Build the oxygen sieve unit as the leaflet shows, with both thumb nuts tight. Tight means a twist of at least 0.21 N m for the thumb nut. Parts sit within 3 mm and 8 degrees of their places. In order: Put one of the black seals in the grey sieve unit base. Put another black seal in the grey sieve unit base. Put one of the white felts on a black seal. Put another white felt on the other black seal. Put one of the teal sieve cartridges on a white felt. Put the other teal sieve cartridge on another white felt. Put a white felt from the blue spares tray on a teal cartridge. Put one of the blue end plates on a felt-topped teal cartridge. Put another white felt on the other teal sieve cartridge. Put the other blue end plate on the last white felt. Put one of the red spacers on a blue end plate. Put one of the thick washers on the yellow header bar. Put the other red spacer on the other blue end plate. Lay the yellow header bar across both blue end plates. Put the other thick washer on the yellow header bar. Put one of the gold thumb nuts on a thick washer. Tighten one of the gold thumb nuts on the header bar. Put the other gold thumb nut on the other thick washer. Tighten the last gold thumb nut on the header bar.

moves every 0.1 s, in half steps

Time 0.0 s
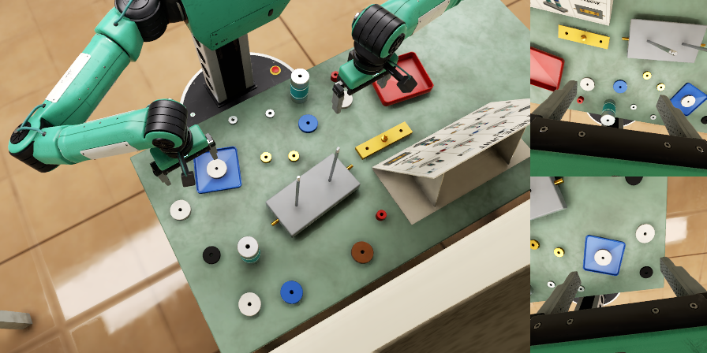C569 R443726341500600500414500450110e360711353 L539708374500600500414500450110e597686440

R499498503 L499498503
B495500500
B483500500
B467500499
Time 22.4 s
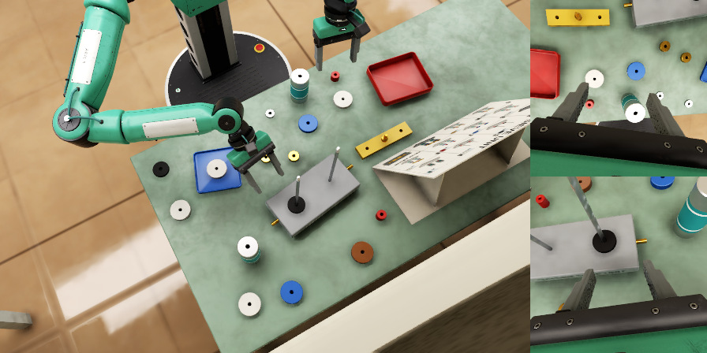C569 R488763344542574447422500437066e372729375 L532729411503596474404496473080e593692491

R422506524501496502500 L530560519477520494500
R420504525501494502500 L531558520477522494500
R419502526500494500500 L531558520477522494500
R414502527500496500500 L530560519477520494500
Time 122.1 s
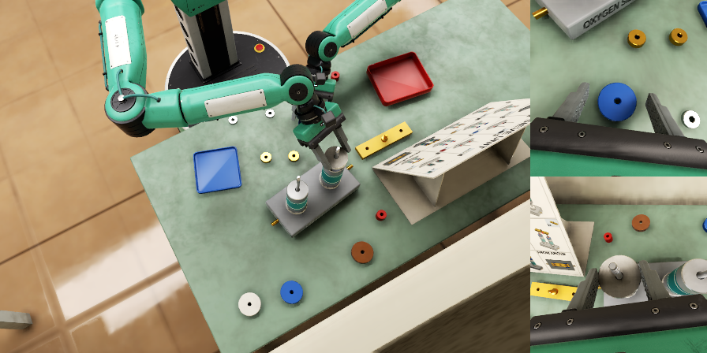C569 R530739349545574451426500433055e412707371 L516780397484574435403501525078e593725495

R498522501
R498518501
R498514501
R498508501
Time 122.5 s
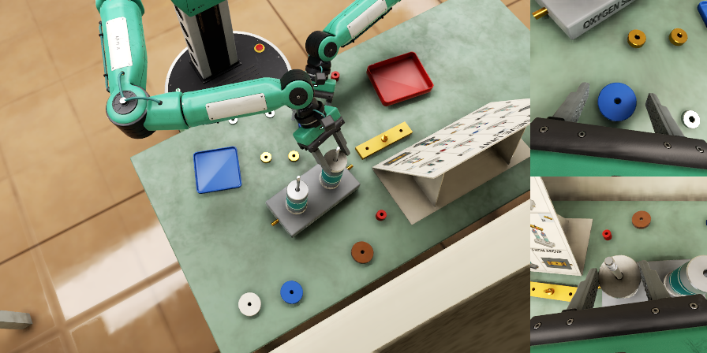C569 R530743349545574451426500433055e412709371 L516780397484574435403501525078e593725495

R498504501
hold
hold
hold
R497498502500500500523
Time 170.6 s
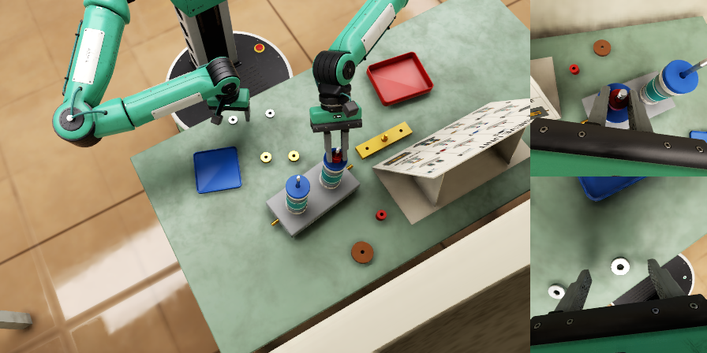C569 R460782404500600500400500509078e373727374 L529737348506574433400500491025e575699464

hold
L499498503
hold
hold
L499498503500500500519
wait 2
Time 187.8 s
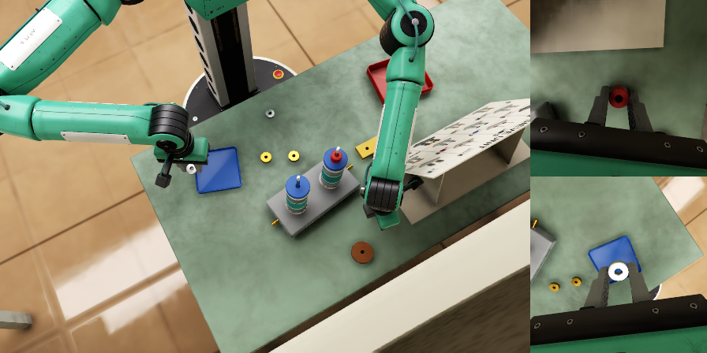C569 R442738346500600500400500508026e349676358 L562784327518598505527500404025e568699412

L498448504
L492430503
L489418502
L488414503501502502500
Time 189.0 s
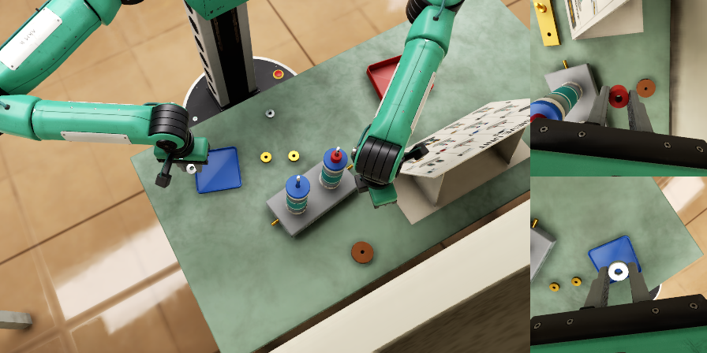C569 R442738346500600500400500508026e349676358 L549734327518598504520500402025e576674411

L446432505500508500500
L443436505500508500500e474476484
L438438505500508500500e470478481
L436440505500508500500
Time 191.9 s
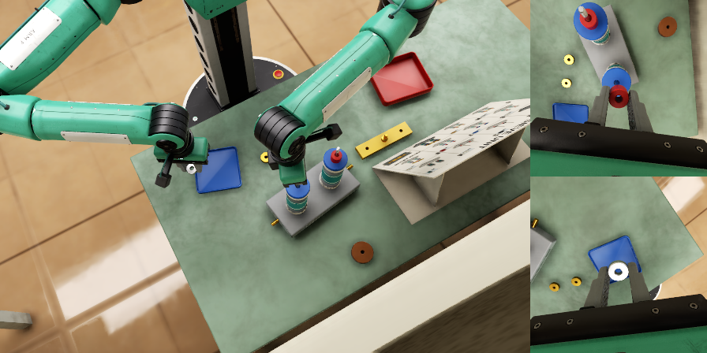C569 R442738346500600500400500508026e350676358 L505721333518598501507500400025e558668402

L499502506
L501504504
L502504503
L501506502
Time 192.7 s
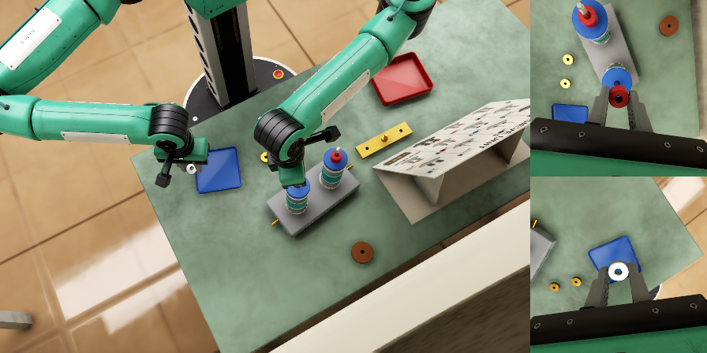C569 R442738346500600500400500508026e350676358 L505723333518598501507500400025e558669402

L501506502
L501506502
L499506503
L501504504
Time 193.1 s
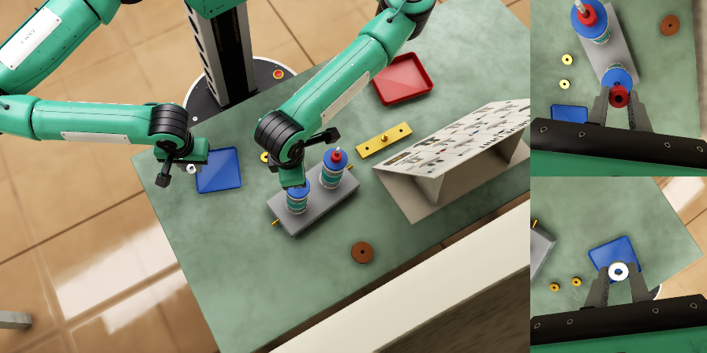C569 R442738346500600500400500508026e350676358 L505725333518598501507500400025e558670402

L501504504
hold
L501502502
hold
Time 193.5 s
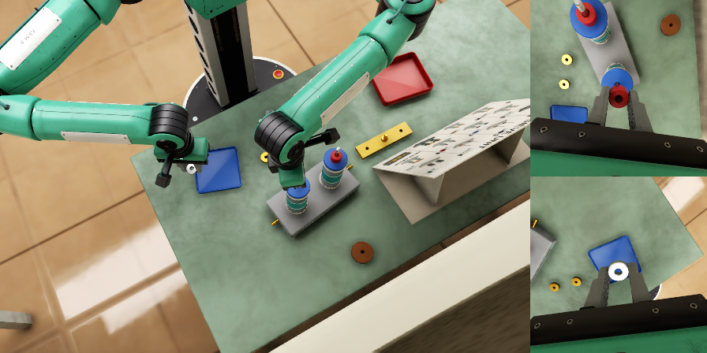C569 R442738346500600500400500508026e350676358 L505726333518598501507500400025e558670402

L501498504
hold
hold
hold
L501500502
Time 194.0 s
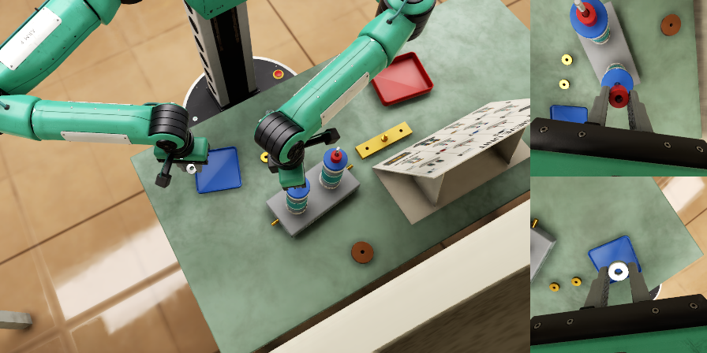C569 R442738346500600500400500508026e350676358 L505726334518598501506500400025e558670402

L501504502
L499510503
L501516504
L501522504
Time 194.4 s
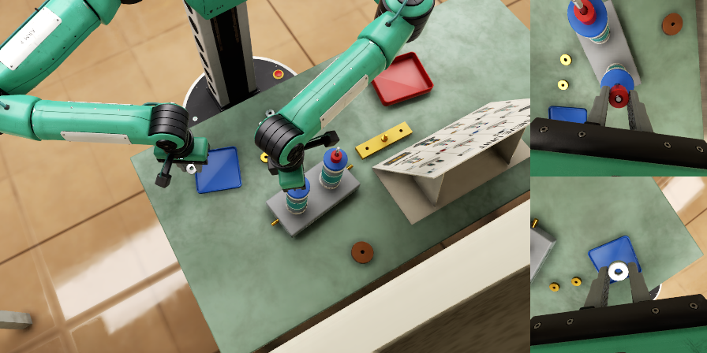C569 R442738346500600500400500508026e350676358 L505729334518598501506500400025e558671402

L501526502
L501528502
L499526503
L499522503
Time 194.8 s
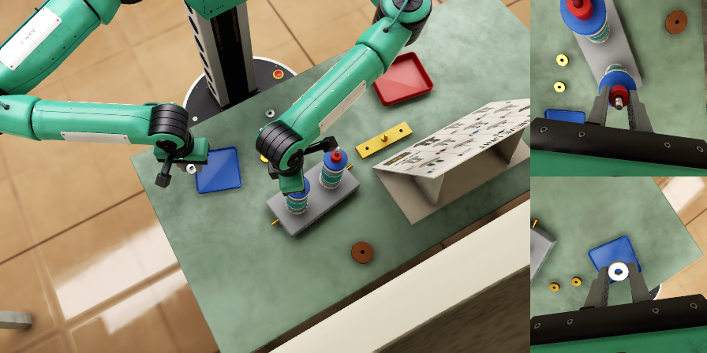C569 R442738346500600500400500508026e350676358 L505734333518598501507500400025e558675402

L501516504
L501512504
L501506502
L501502502
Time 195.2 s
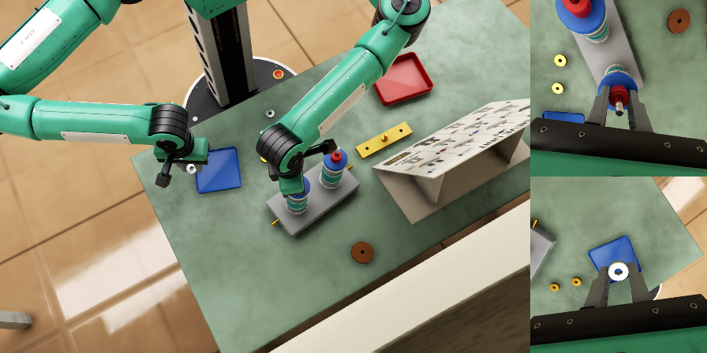C569 R442738346500600500400500508026e350676358 L505737333518598501507500400025e557676402

L499500503
hold
hold
hold
L502498503500500500535
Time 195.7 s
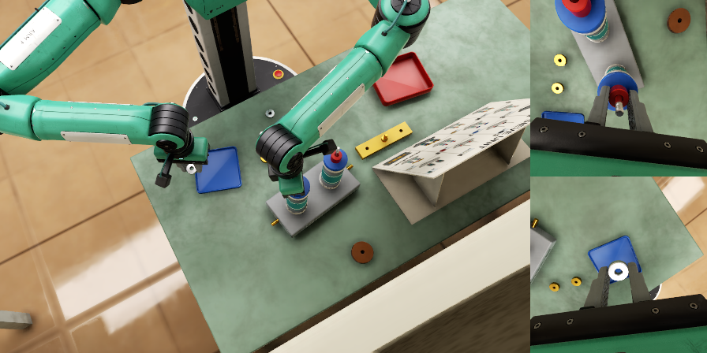C569 R442738346500600500400500508026e350676358 L505738333518598501506500400025e557676402

hold
hold
L499498503
hold
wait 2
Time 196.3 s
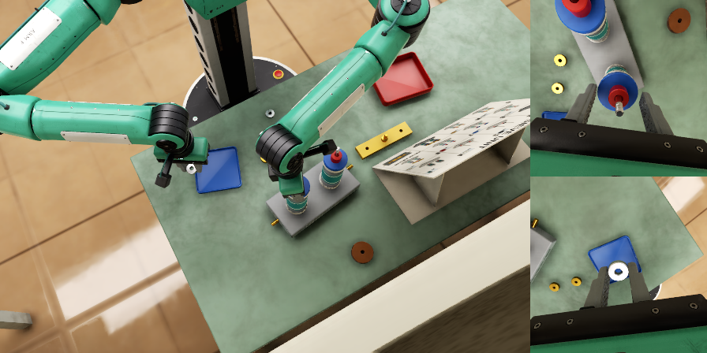C569 R442738346500600500400500508026e350676358 L505738333518598501507500400060e557676402

L501488504
L501476504
L502460503
L504448502
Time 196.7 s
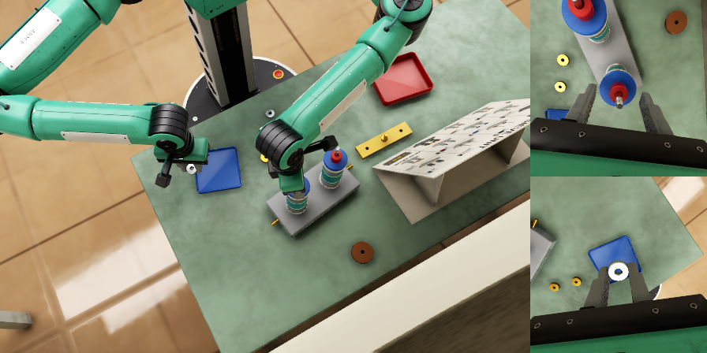C569 R442738346500600500400500508026e350676358 L505733334518598501506500400060e558674402

L504434502
L503428505
L516434520498496501500
L532450536499492503500
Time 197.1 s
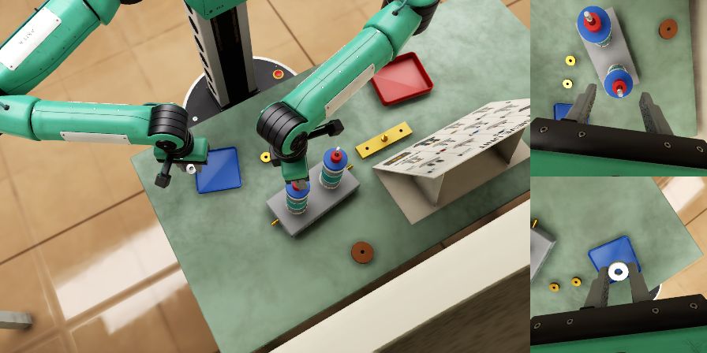C569 R441738346500600500400500508026e350676358 L507719336518598501508499400060e560667403

L552468552501488504500
L563486561499486506500
L568496565500486507500
L568500568500486507500
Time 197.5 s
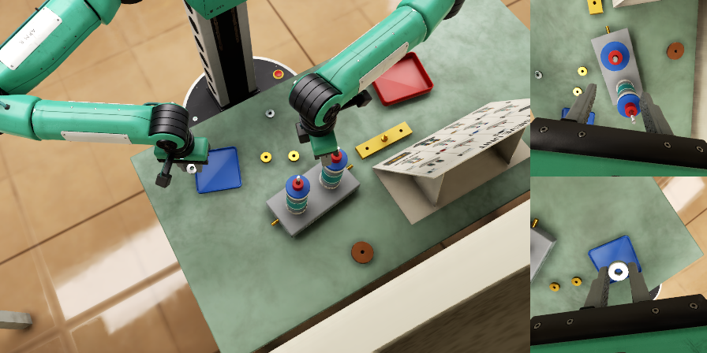C569 R442738346500600500400500508026e350676358 L520716348513599502518500402060e577666411

L568502565500486507500
L568506561500486507500
L568512558499484506500
L568520558499486506500
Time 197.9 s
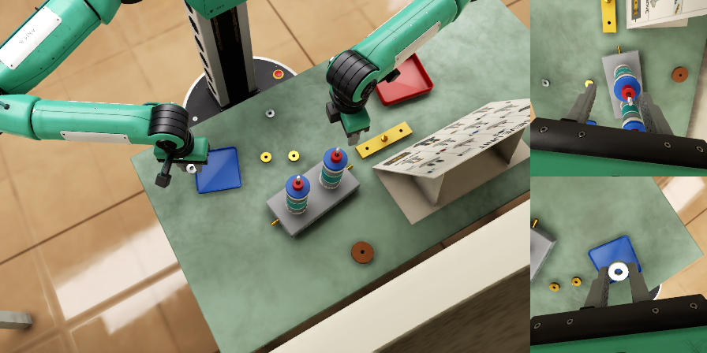C569 R442738346500600500400500508026e349676358 L535718360509600502528499404060e593669424

L567526556499486506500
L567528556499486506500
L566532554499488506500
L565538553499488506500
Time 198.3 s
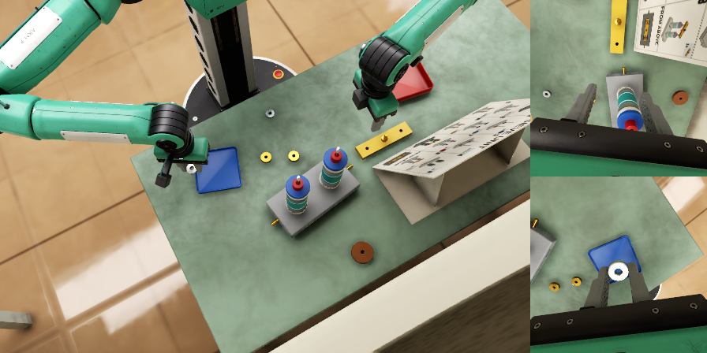C569 R442738346500600500400500508026e349676358 L549725371504600501537500407060e606674439

L565540550499488506500
L565540550499488506500
L558546543498490504500
L550556534499492503500
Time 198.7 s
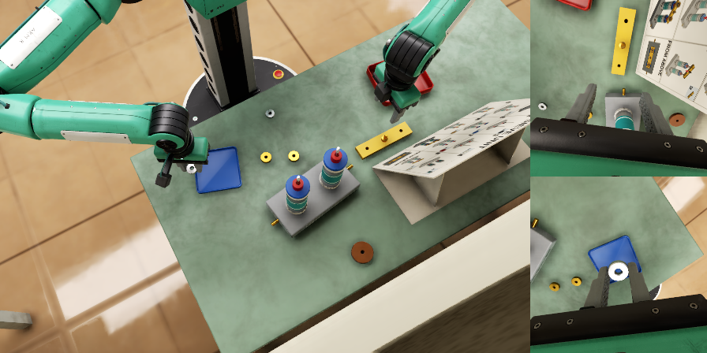C569 R442738346500600500400500508026e349676358 L560733379501600500544500410060e614679455

L538568525499494503500
L531576518
L523582513500498500500
L518584509
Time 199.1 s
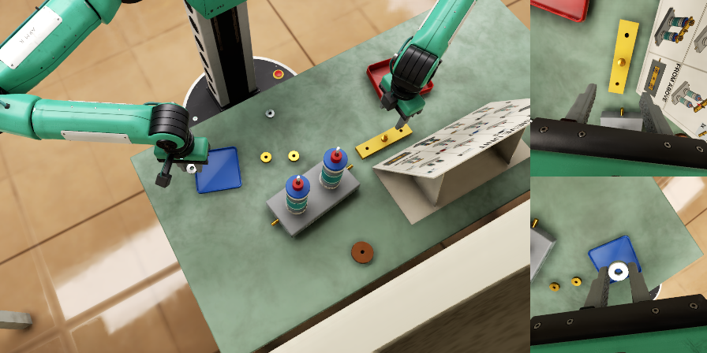C569 R442738346500600500400500508026e349676358 L568751383500600500547501412060e616686462

L517582508
L514578507
L508570504
L501560504
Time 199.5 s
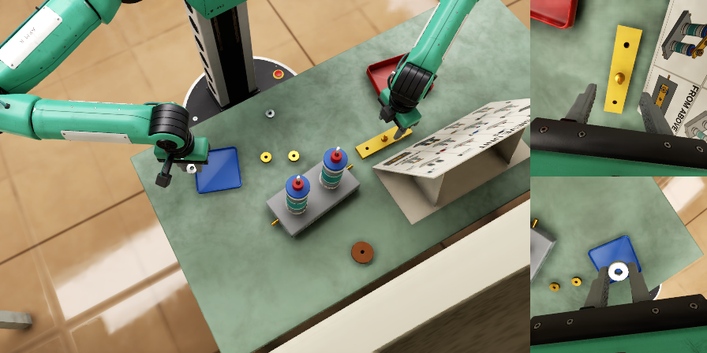C569 R442738346500600500400500508026e349676358 L570766384500600501547501412060e615693464

L498548504
L497538502
L498526501
L500516500
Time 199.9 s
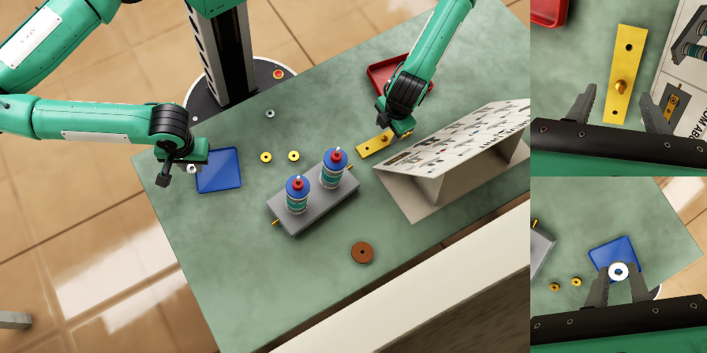C569 R442738346500600500400500508026e349676358 L570775384500600500547501412060e613697464

hold
hold
hold
L499504503
L498510501
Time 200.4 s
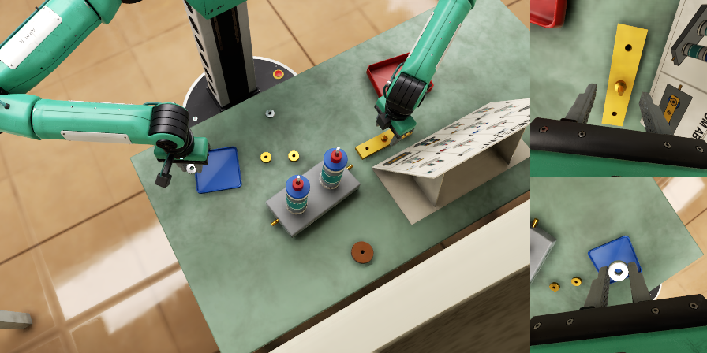C569 R442738346500600500400500508026e349676358 L570776384500600500547500412060e613698464

L498520501
L497526499
L499530498
L502528499
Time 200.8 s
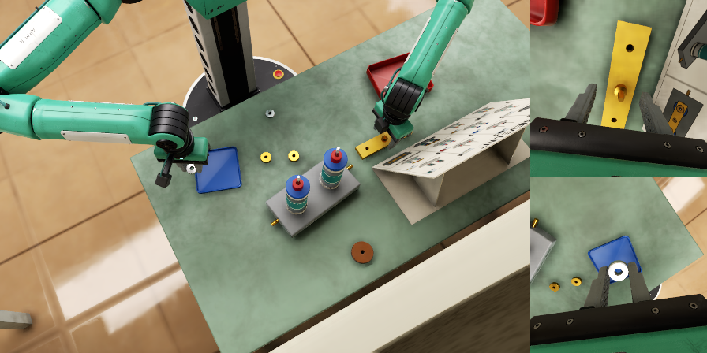C569 R442738346500600500400500508026e349676358 L569780384500600500547501412060e612700463

L501522502
L501518502
L500512500
L502508499
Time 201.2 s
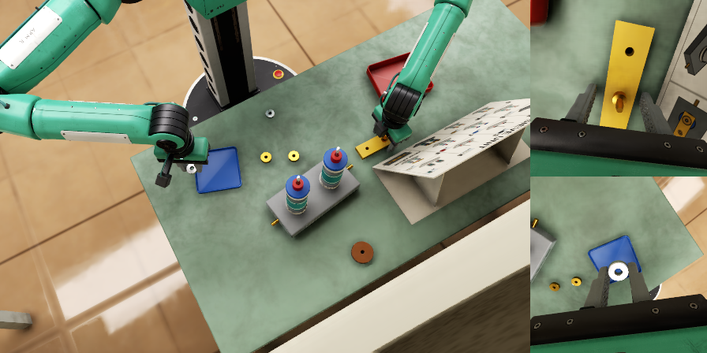C569 R442738346500600500400500508026e349676358 L570786383500600500547501412060e611702462

hold
hold
L499498503
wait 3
L501498502498500501466
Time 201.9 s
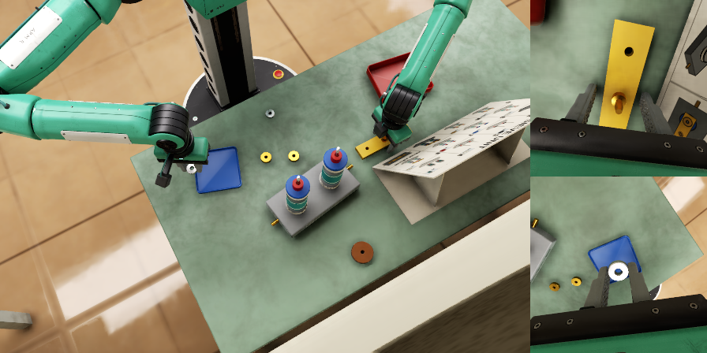C569 R442738346500600500400500508026e349676358 L570786383500600500547500412060e611703462

hold
L499498503500500500500
hold
hold
hold
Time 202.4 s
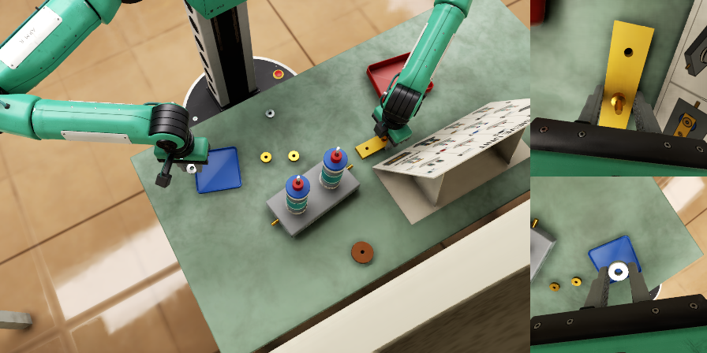C569 R442738346500600500400500508026e349676358 L570786383499600500547500412040e611703462

L500490500
L500478500
L500460500
L501446502
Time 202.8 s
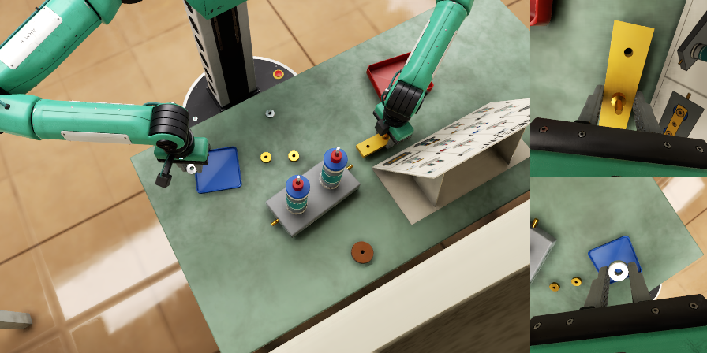C569 R442738346500600500400500508026e349676358 L570782383500600500547500411040e611701463

L499430503
L496420505
L496416505
L498416504
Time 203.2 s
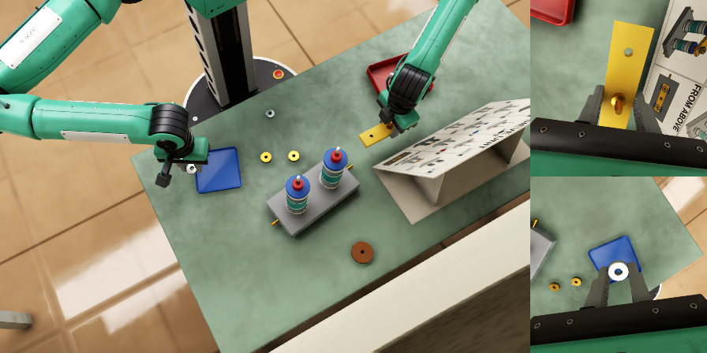C569 R442738346500600500400500508026e349676358 L569767383500600500547500412040e614694464

L498416501
L498416497500498500500e509460492
L489418495
L484420494
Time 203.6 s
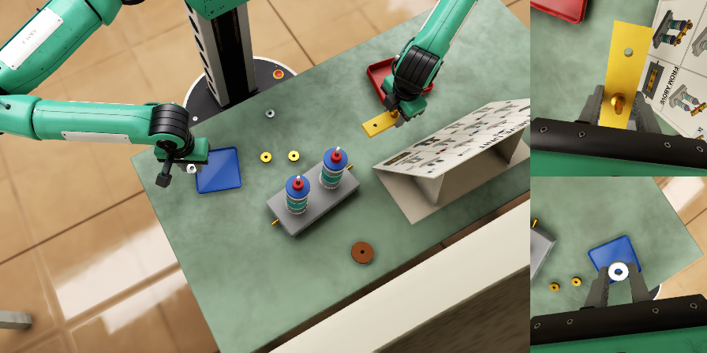C569 R442738346500600500400500508026e349677358 L568748383499600500547500412040e616687463

L483418490500498500500
L485414488
L484414487500498500500
L480416485500496500500
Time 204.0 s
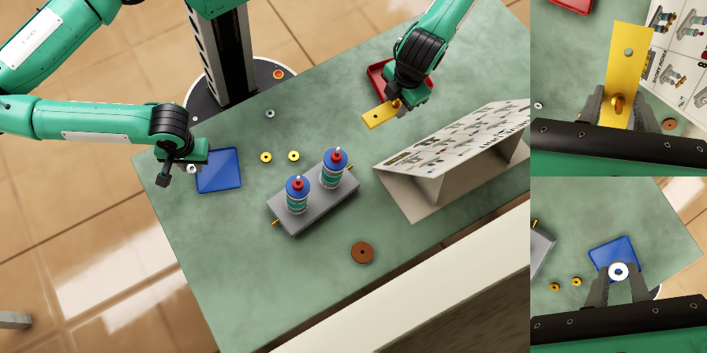C569 R442738346500600500400500508026e349676358 L565730380500600500549500413040e615680459

L475424481500496500500
L470432477500496500500
L467444472500496500500
L460452466500496500500
